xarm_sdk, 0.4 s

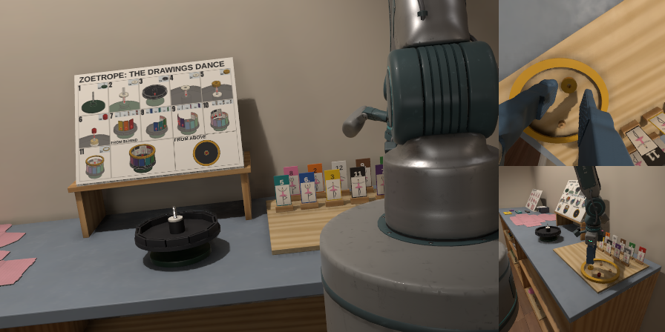R 521 -47 816, 11 11 -99, 72 68 16, 36. Base. Camera -696 223 1213, 97 4 -23, 1 -99 -11
arm.set_servo_cartesian([520.8, -47.1, 816.4, 171.1, -0.1, 133.1])
arm.set_gripper_position(339)
base.move(0.0, 0.0, 0.0)

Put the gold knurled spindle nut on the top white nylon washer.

arm.set_servo_cartesian([519.4, -49.0, 768.9, 171.1, -0.2, 131.3])
base.move(0.1, 0.1, 0.0)
